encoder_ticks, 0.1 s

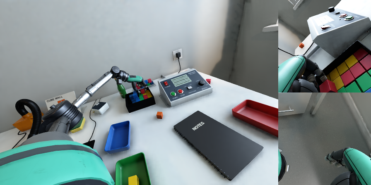R joints 51 109 -111 140 -17 -32 97, 168 -340 517, -33 0 -94, 94 0 -33, 96, tips 15 -12 123, 21 106 124, 4 106 125, -13 107 122, -28 104 102. L joints 70 82 -39 72 114 -64 -56, 594 541 802, 17 1 -99, -81 58 -13, 16, tips 15 -25 124, 16 -69 125, 6 -43 75, -10 -40 66, -22 -39 60. Torso joints 79. Base. Head 48 15. Camera 232 69 1118, 51 72 -48, 69 -67 -28
2627,3286,780,3641,1859,1681,3155,96,15,-12,123,21,106,124,4,106,125,-13,107,122,-28,104,102,2846,2981,1601,2863,3341,1318,1409,16,15,-25,124,16,-69,125,6,-43,75,-10,-40,66,-22,-39,60,79,0,0,2048,2593,2218

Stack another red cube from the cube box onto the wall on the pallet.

2627,3286,780,3641,1858,1681,3155,96,15,-12,123,21,106,124,4,106,125,-13,107,122,-28,104,102,2846,2981,1601,2863,3341,1318,1409,11,15,-29,124,15,-66,125,6,-43,75,-10,-40,66,-21,-39,60,79,0,0,2048,2592,2220
